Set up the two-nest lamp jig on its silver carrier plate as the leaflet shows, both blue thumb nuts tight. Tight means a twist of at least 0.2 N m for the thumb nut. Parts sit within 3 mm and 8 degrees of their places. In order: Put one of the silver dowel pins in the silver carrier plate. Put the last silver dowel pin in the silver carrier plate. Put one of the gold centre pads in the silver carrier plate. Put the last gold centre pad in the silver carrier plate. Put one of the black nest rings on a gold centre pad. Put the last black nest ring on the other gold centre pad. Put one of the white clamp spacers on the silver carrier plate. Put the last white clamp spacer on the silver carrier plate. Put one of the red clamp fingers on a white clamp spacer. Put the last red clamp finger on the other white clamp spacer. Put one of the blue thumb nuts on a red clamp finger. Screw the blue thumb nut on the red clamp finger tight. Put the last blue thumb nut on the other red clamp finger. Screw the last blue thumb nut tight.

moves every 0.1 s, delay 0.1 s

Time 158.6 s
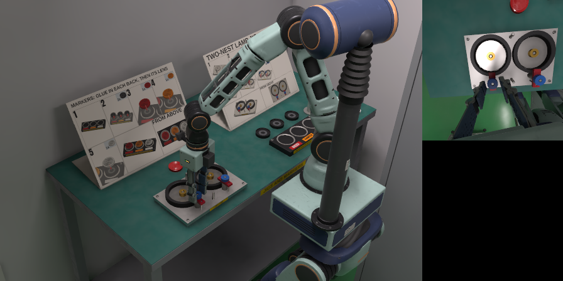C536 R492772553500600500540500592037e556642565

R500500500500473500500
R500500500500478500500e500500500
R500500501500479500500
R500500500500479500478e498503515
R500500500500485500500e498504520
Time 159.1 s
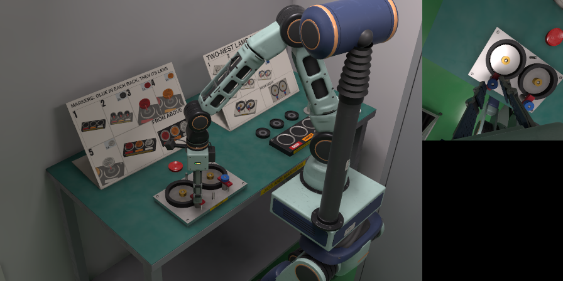C536 R492772553499600500488500599037e555642568

hold
hold
R500500500500501500500
R500500500500518500500
R500500500500541500500
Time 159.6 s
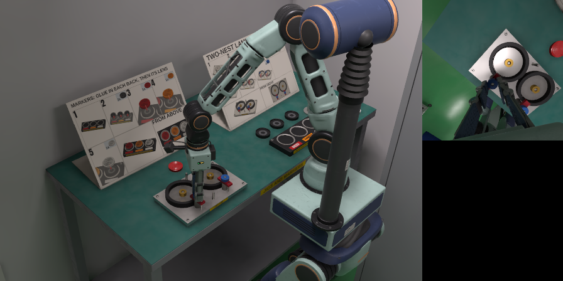C536 R492772553499600500483500599025e555642570

R500500500500554500500
R500500500500558500500
R500500500500559500500
R500500500500558500500
R500500500499558500500
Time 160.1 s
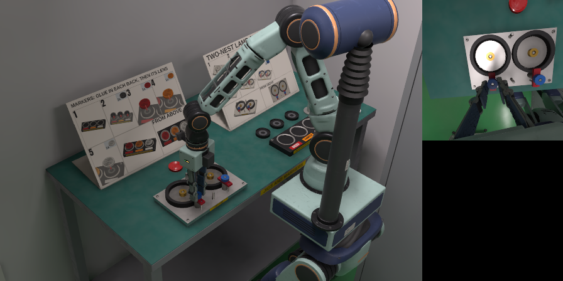C536 R492772553500600501576500565025e555642565

R500500500499558501500
R501500500500558501500
R501500500500558500500
R501500500500557500500
R501500500500558500500
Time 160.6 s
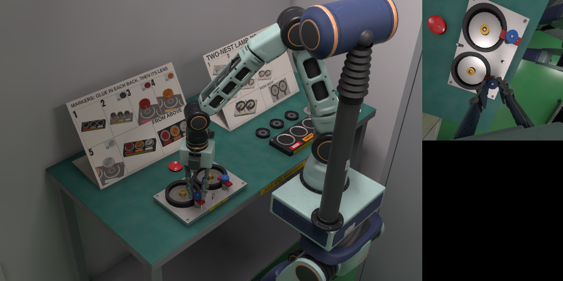C536 R492772553500600500592500461025e556641560

R501500500500558500500
R501500500500559500500
R501500500500558500500
R501500500500558500500
R501500500500558501500
